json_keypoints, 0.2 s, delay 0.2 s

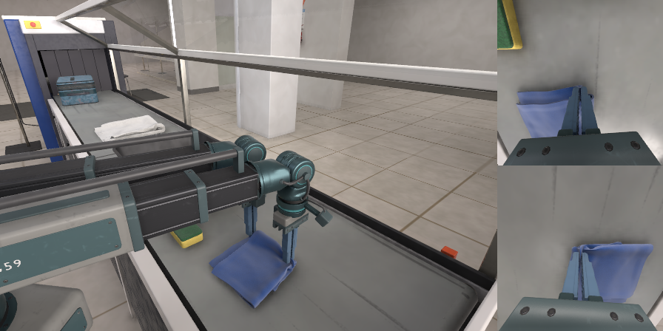R 398 -632 35, 0 0 -100, -76 65 0, 5. L 489 -528 35, 1 -1 -100, 76 -65 1, 4. Camera -139 -611 529, 90 13 -42, 13 -99 -1
{"right": {"points": [397.9, -632.0, 154.8, 407.4, -640.4, 34.8, 388.5, -624.2, 34.7]}, "left": {"points": [487.9, -526.6, 154.9, 497.6, -535.3, 35.0, 479.7, -520.0, 34.8]}}

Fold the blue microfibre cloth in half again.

{"right": {"points": [397.5, -632.2, 149.3, 407.0, -640.7, 29.4, 387.9, -624.3, 29.3]}, "left": {"points": [487.6, -526.7, 149.5, 497.6, -535.6, 29.7, 479.2, -519.9, 29.4]}}
